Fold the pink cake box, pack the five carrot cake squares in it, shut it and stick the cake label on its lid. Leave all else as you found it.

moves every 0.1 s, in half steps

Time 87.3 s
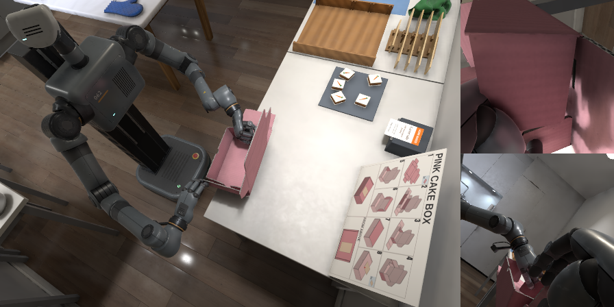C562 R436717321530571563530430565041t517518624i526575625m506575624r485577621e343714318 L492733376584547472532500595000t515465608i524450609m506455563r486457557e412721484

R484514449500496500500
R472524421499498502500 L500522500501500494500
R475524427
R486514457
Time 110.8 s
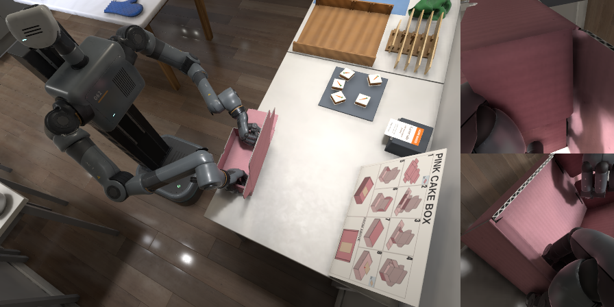C562 R470737323516591463544527585009t517540620i525565623m506566622r486565620e368701320 L497735374583548472531502595000t515467607i524453606m506453566r487458557e415720481

R506498510507496492500t504523489r500504501 L498520503
R504500509515492483500t505527487i499486496m500494499r500496499
R501502505519488479500i499485495
R502502504519488479500t505527486i499485495m500493498
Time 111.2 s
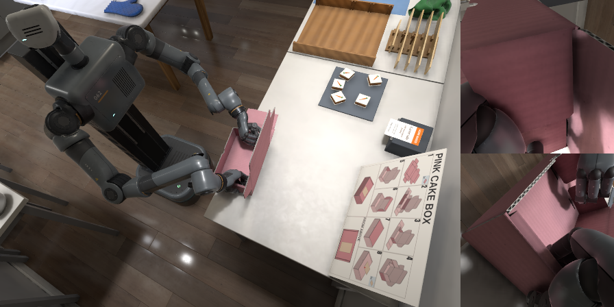C562 R470737323526592471542516589006t516542620i525564623m506565623r486565620e363704319 L497735374583548472531502595000t515467607i524453606m506453566r487458557e415720482

R503502506514492485500i499485495m500493498r500497499
Rt505526487
Rt506526487m500493497
R507500509
R505500508 L497520498
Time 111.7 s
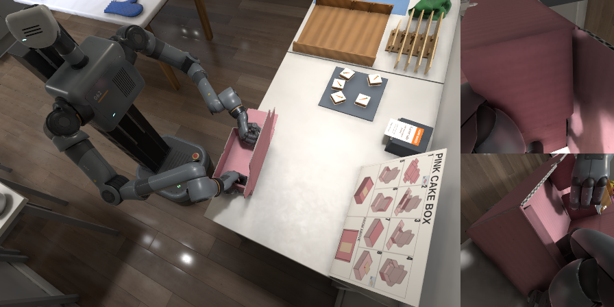C562 R470737323533592477540508591004t516543620i525563623m506564623r486564620e361705319 L497735375583548472531502595000t515467607i524453606m506453566r487458557e415720482

hold
Rm500493497r500497499
hold
R506498510t506525488
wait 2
R506500510492504502500m500493496
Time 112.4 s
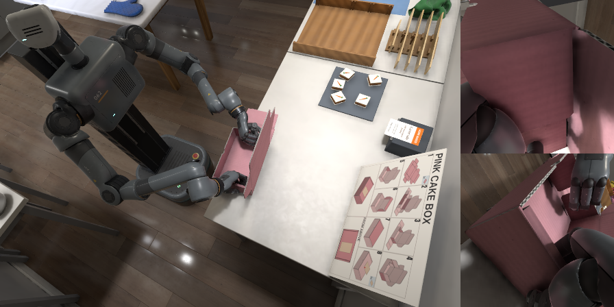C562 R470736323533592476541509591004t516543621i525563623m506564623r486564620e361705319 L497735374583548472531502595000t515467607i524453606m506453566r487458557e415720482

R506500513483508506500
R508500514477510507500
R507500511479510508500m500493497
R506500510485506505500t506526486i499487495r500498500
